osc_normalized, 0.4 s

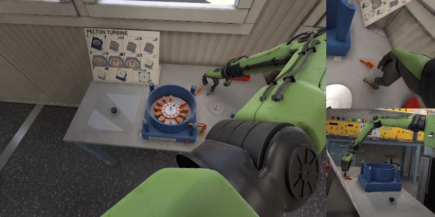R 384 -594 63, 1 -12 -99, 99 13 0, 28, tips 15 25 125, 24 69 125, 6 69 125, -10 40 66. Base. Head -37 57. Camera 105 -43 674, 43 -33 -84, -61 -80 0

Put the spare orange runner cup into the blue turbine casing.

[0.128, 0.150, 0.055, 0.000, 0.002, -0.015, 0.41, 0.000, 0.000, 0.000, 0.000, 0.000, 0.000, 0.000, 0.000, 0.000, 0.000, 0.000, 0.000, 0.000, 0.000, 0.000, 0.000, 0.000]
